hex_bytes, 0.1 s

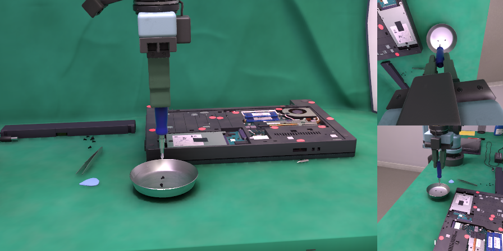R -45 188 644, 0 100 0, 8 0 -100, 19. Camera 337, -1 34 94, 100 2 0

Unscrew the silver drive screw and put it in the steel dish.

7E27797ED7F9800A7FE5C
